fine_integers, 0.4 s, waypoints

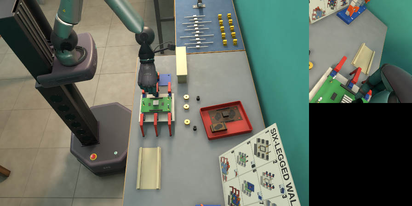R 416 -269 150, 0 0 -100, -16 -99 0, 3, tips 15 33 124, 17 57 125, 7 45 63, -10 43 56, -22 42 51. Base. Camera 426 -919 972, -2 58 -81, 98 -13 -12
41622,-26920,14981,-31300,2596,-72,297,1542,3292,12439,1657,5712,12518,686,4466,6313,-1017,4278,5603,-2215,4155,5087,0,0,0

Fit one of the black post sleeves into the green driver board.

36029,-27270,13269,-31301,2625,18,0,1658,4342,12135,1754,4701,12191,680,4465,6299,-1027,4288,5619,-2181,4155,5081,12,-5,2
